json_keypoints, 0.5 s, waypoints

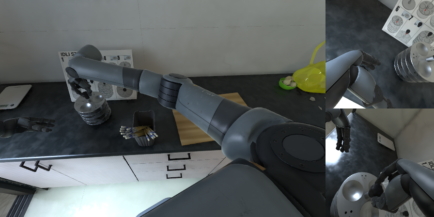R 715 93 197, 0 0 -100, 67 74 0, 14, tips 15 25 123, 25 66 125, 6 44 72, -13 40 64. L 625 274 149, -22 -79 -57, -81 -18 56, 96, tips 17 13 122, 29 -106 123, 6 -107 125, -18 -107 121. Camera 119 -33 658, 57 -28 -77, -44 -90 0
{"right": {"points": [714.6, 93.5, 317.1, 703.4, 80.9, 197.1, 725.9, 105.7, 197.1], "thumb": [15.5, 24.9, 123.2], "index": [25.2, 65.8, 124.5], "middle": [5.6, 44.2, 71.7], "ring": [-13.2, 40.2, 63.6]}, "left": {"points": [651.4, 368.4, 217.6, 578.2, 263.0, 181.7, 671.7, 284.2, 116.3], "thumb": [16.9, 12.6, 122.0], "index": [29.1, -106.0, 123.5], "middle": [5.6, -106.9, 124.6], "ring": [-18.0, -107.0, 121.0]}}

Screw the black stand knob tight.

{"right": {"points": [713.1, 90.8, 316.8, 703.9, 87.1, 196.8, 722.5, 94.4, 196.9], "thumb": [18.7, 40.3, 119.6], "index": [24.4, 49.9, 119.6], "middle": [5.6, 44.3, 66.4], "ring": [-13.2, 40.7, 58.5]}, "left": {"points": [651.2, 367.9, 217.9, 578.0, 262.5, 181.8, 671.5, 283.8, 116.5]}}
